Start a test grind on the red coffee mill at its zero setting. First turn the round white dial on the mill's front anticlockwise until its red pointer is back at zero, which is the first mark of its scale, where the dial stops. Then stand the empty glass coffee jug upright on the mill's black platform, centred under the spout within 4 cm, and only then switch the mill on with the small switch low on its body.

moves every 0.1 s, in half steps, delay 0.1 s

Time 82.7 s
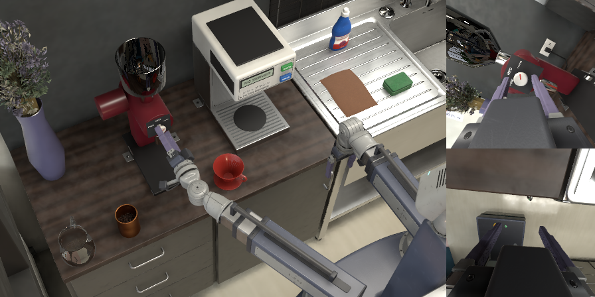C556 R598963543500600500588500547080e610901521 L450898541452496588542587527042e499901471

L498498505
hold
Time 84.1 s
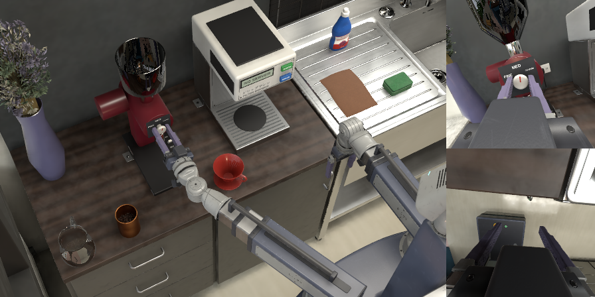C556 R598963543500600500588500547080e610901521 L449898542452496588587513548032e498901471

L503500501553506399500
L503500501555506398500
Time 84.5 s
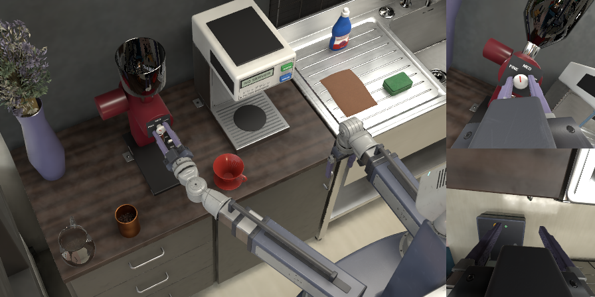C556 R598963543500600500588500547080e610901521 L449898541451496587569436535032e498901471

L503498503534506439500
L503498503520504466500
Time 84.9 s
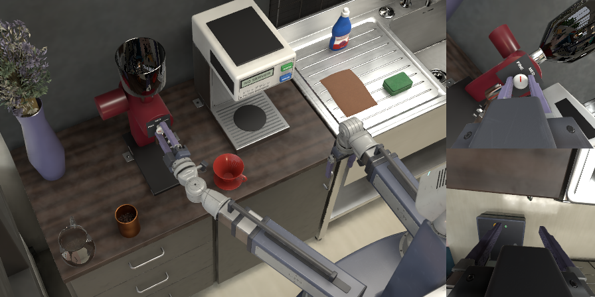C556 R598963543500600500588500547080e610901521 L449899542452496588540410518032e498901471

L503498501
L503498501500500500514
L503498501500500500507
hold
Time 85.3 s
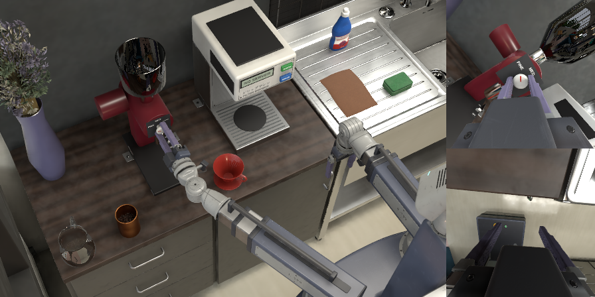C556 R598963543500600500588500547080e610901521 L449899542452496588540410518032e498901471

hold
L503498501
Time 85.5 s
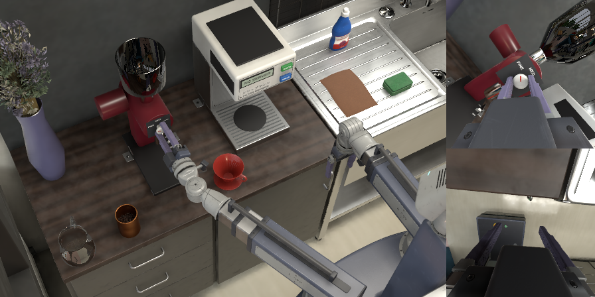C556 R598963543500600500588500547080e610901521 L449898542452496588540410518038e498901471

hold
L501498497
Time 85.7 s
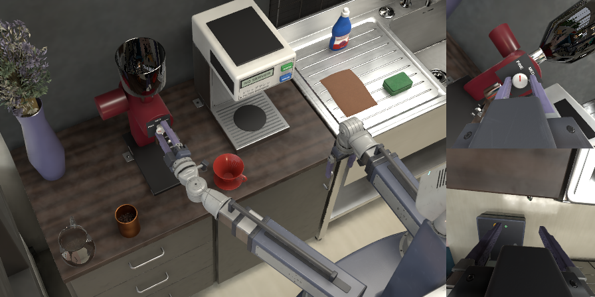C556 R598963543500600500588500547080e610901521 L449898542452496588540410518039e498901471

L509498484
L514498468499500503500
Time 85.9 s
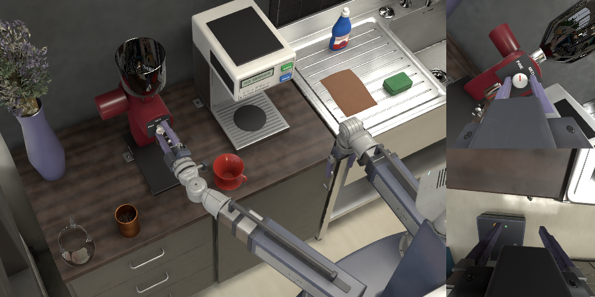C556 R598963543500600500588500547080e610901521 L450898541452496588540410518039e499901470

L509502448494502506500
L496508436489502512493
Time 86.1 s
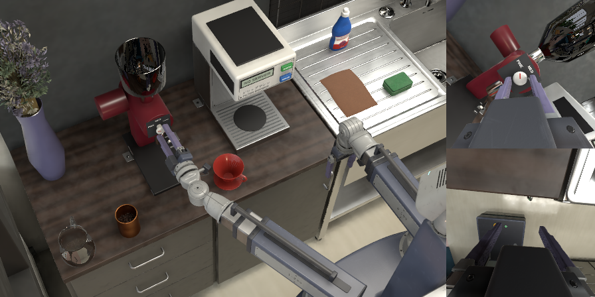C556 R598963543500600500588500547080e610901521 L451899536453497588542411519039e500901466

L478518425481504519500
L463526420474506524500
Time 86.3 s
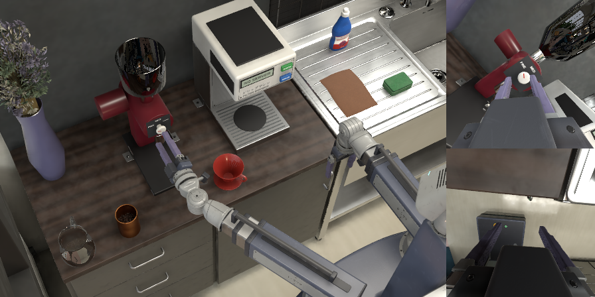C556 R598963543500600500588500547080e610901521 L449900528454499589548415524039e499901459

L452532417471508525500
L446536419468508524500
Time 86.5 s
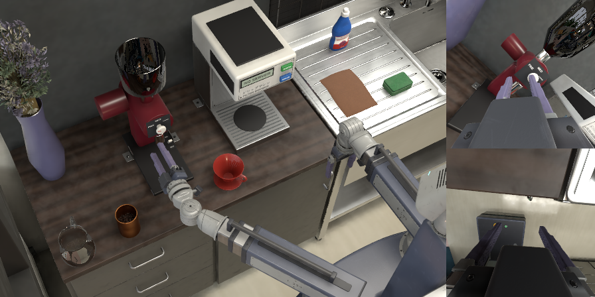C556 R598963543500600500588500547080e610901521 L444904519456504590556423531032e494901452

L442540425468508524500
L438542431467508522500
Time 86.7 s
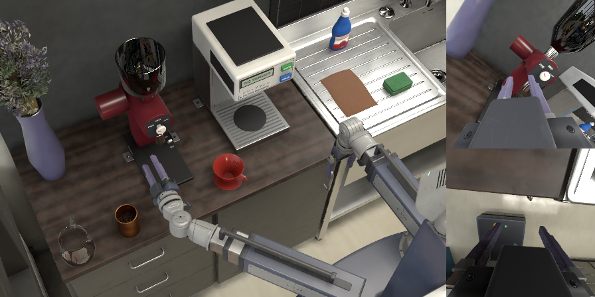C556 R598963543500600500588500547080e610901521 L438908511458511590563432537032e488901446

L429542431467510522500
L424540435470510523500
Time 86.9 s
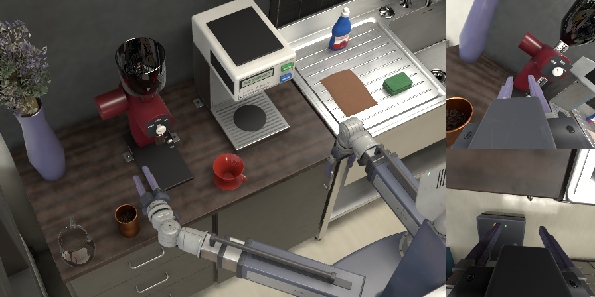C556 R598963543500600500588500547080e610901521 L433911506460516590568439541032e484901443

L421538439470510523500
L421538439471510525500
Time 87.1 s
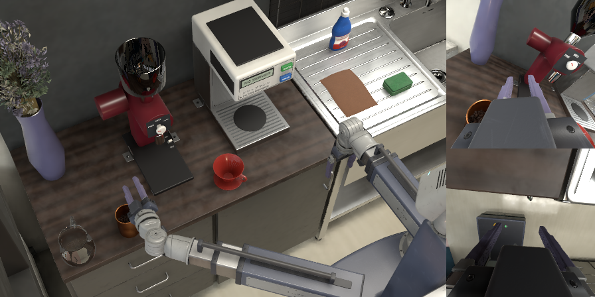C556 R598963543500600500588500547080e610901521 L425915499462523590574450545032e476901438

L423538438469510526500
L426538435468510524500
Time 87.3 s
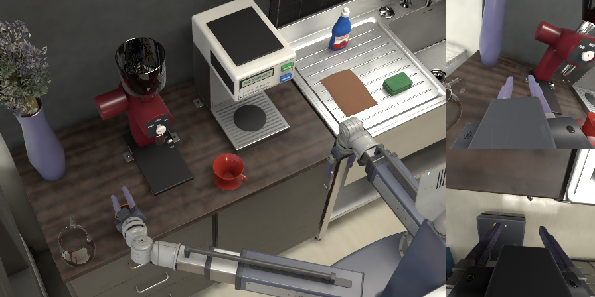C556 R598963543500600500588500547080e610901521 L415920491463530588581465547032e463901432

L433540430467510522500
L438540426469508521500
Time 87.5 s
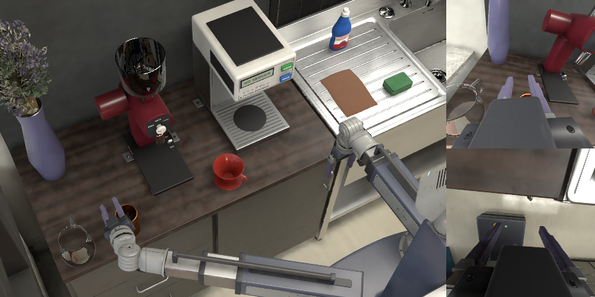C556 R598963543500600500588500547080e610901521 L409923486463535586584474547032e459901429

L443538429471508519500
L450536435472508516500
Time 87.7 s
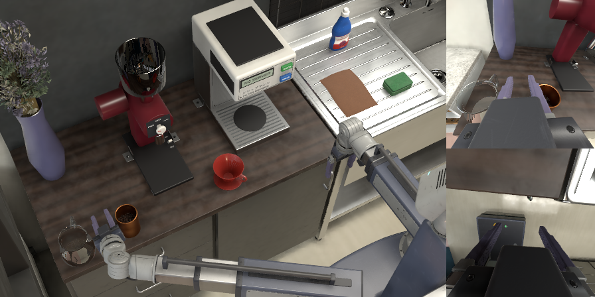C556 R598963543500600500588500547080e610901521 L403927478463542583587486546032e453901425

L458530451477506512500
L467522465482504508500
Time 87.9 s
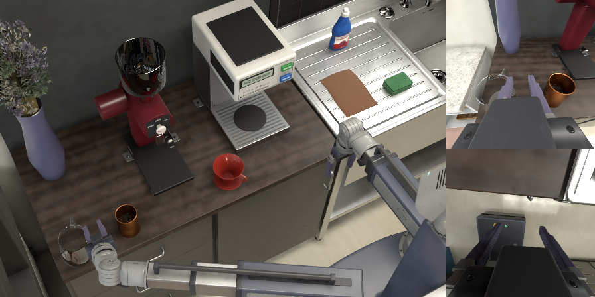C556 R598963543500600500588500547080e610901521 L398931471463548580589495544032e447901421

L481512481
L494504494496502501500
